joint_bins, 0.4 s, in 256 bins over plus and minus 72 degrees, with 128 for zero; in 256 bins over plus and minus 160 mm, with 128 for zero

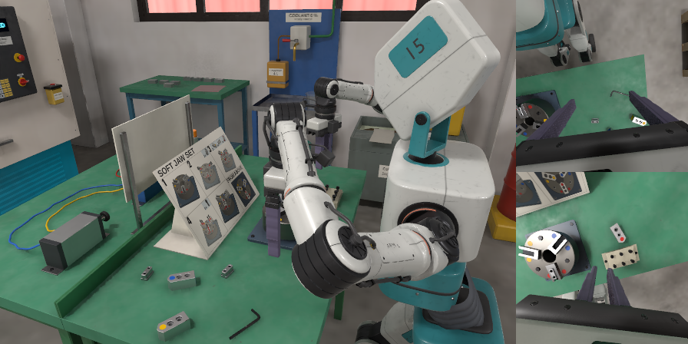R joints 121 55 -92 112 116 -104 83, 376 -242 178, 0 0 -100, -38 -92 0, 24. L joints 132 58 -93 114 125 -110 61, 331 259 228, 0 0 -100, 0 100 0, 128. Torso joints 280. Base. Camera 105 906 697, 37 -83 -42, -92 -40 -2

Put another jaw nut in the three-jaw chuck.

128 128 128 128 128 128 128 48 128 128 128 128 128 128 128 255 128 152 125 107
